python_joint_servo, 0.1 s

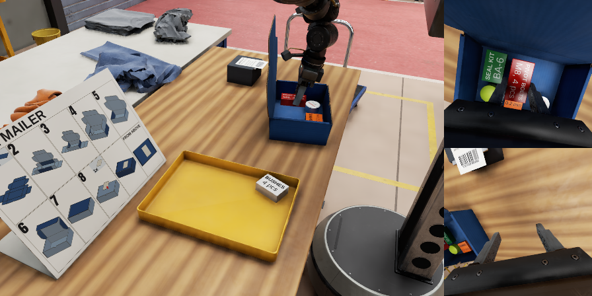R joints 84 44 -112 112 -54 -13 -27, 462 -246 130, 8 21 -97, 2 -98 -21, 74. L joints 83 6 -120 110 -69 -28 26, 428 94 93, 21 5 -98, 21 -98 -1, 41. Torso joints 875. Base. Camera 257 1105 635, 32 -73 -60, -92 -40 0
right.servo_j([1.471, 0.775, -1.947, 1.963, -0.947, -0.219, -0.477])
right.gripper.move(0.074)
left.servo_j([1.456, 0.106, -2.100, 1.919, -1.196, -0.486, 0.450])
left.gripper.move(0.041)
torso.move(0.875)
base.move(0.000, 0.000, 0.000)

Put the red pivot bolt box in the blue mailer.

right.servo_j([1.471, 0.776, -1.947, 1.965, -0.946, -0.219, -0.477])
left.servo_j([1.361, 0.126, -2.113, 1.791, -1.123, -0.540, 0.307])
left.gripper.move(0.032)
